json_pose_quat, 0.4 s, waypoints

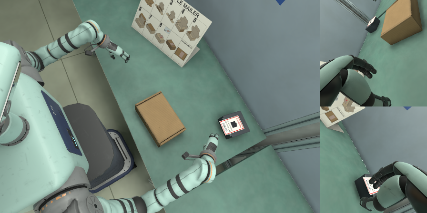R 530 -272 159, 33 7 -94, 85 40 33, 31, tips 13 18 105, 18 62 106, 3 61 105. L 378 299 138, 17 0 -99, -70 70 -12, 54, tips 13 -6 104, 18 -73 105, 3 -72 105. Base. Camera 189 -214 971, 27 22 -94, 85 -51 12
{"right": {"position": [0.530, -0.272, 0.159], "rotation": [0.120, 0.532, 0.829, 0.121], "gripper": 0.031, "thumb": [0.013, 0.018, 0.105], "index": [0.018, 0.062, 0.106], "middle": [0.003, 0.061, 0.105]}, "left": {"position": [0.378, 0.299, 0.138], "rotation": [0.079, -0.384, 0.920, -0.032], "gripper": 0.054, "thumb": [0.013, -0.006, 0.104], "index": [0.018, -0.073, 0.105], "middle": [0.003, -0.072, 0.105]}, "base": [0.000, 0.000, 0.000]}

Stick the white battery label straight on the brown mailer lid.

{"right": {"position": [0.619, -0.255, 0.171], "rotation": [0.149, 0.612, 0.757, 0.172], "gripper": 0.024, "thumb": [0.013, 0.022, 0.104], "index": [0.018, 0.056, 0.105], "middle": [0.003, 0.058, 0.105]}, "left": {"position": [0.379, 0.299, 0.138], "index": [0.018, -0.072, 0.105]}}
